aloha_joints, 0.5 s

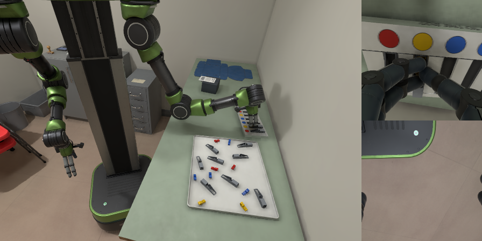R joints -4 -46 121 0 -105 -2, 116 -215 652, 15 3 -99, 98 9 15, 126, tips 0 -75 146, 12 74 147, -12 74 147. L joints 64 21 94 -42 -101 -91, 248 746 859, 9 26 -96, -95 32 0, 0, tips 0 6 145, 12 -4 145, -12 -4 145. Torso joints 557. Base. Camera 883 139 1476, -75 24 -62, 28 96 3
[1.122, 0.365, 1.646, -0.740, -1.771, -1.591, 0.00, 0.000, 0.006, 0.145, 0.012, -0.004, 0.145, -0.012, -0.004, 0.145, -0.065, -0.811, 2.104, 0.003, -1.840, -0.032, 1.00, 0.000, -0.075, 0.146, 0.012, 0.074, 0.147, -0.012, 0.074, 0.147, 0.557, 0.000, 0.000, 0.000]

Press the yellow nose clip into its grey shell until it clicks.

[1.124, 0.361, 1.627, -0.738, -1.759, -1.582, 0.00, 0.000, -0.001, 0.143, 0.012, 0.000, 0.145, -0.012, -0.001, 0.145, -0.080, -0.811, 2.107, 0.010, -1.844, -0.018, 1.00, 0.000, -0.075, 0.146, 0.012, 0.074, 0.147, -0.012, 0.074, 0.147, 0.557, 0.000, 0.000, 0.000]
